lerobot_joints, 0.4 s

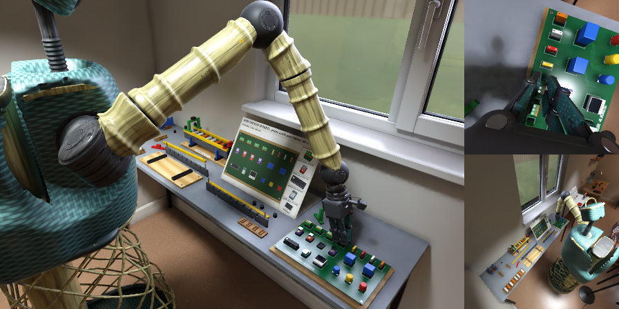R joints 124 1 -21 104 12 -14 55, 714 -469 790, 8 -26 -96, -98 -22 -2, 14. Torso joints 623. Base. Camera 1 -950 1515, 46 75 -47, 85 -52 -1
{"j1.pos": 123.6, "j2.pos": 1.0, "j3.pos": -20.7, "j4.pos": 104.2, "j5.pos": 11.9, "j6.pos": -13.8, "j7.pos": 54.8, "grip.pos": 13, "t1.pos": 623.0, "forward.pos": 0.0, "left.pos": 0.0, "turn_left.pos": 0.0}

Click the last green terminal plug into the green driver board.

{"j1.pos": 122.9, "j2.pos": 1.5, "j3.pos": -20.5, "j4.pos": 103.5, "j5.pos": 11.9, "j6.pos": -13.8, "j7.pos": 54.6, "grip.pos": 0, "t1.pos": 622.9, "forward.pos": 0.0, "left.pos": 0.0, "turn_left.pos": 0.0}
